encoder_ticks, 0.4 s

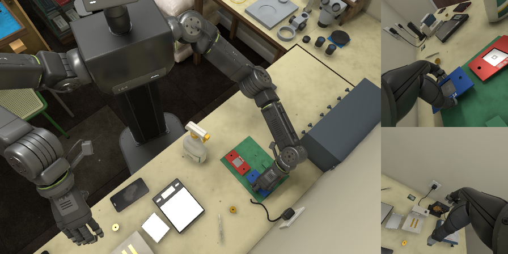R joints -16 140 30 106 -67 53 -137, 514 -241 1283, 0 0 -100, 100 0 0, 81, tips 13 -10 103, 18 89 104, 3 89 105, -11 90 102, -24 88 86. L joints 48 38 -46 54 92 -72 -78, 573 278 861, 0 0 -100, -24 97 0, 49, tips 13 -8 105, 20 -69 105, 6 -70 105, -8 -35 48, -18 -34 43. Torso joints 790. Base. Camera 683 -76 1903, -39 19 -90, 44 90 0
1870,3636,2390,3257,1281,2651,491,81,13,-10,103,18,89,104,3,89,105,-11,90,102,-24,88,86,2591,2477,1528,2666,3096,1226,1155,49,13,-8,105,20,-69,105,6,-70,105,-8,-35,48,-18,-34,43,790,0,0,2048

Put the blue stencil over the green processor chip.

1870,3636,2390,3257,1281,2651,491,81,13,-10,103,18,89,104,3,89,105,-11,90,102,-24,88,86,2594,2483,1530,2681,3096,1220,1167,34,15,-30,102,19,-58,104,5,-59,103,-9,-36,47,-18,-35,43,790,0,0,2048
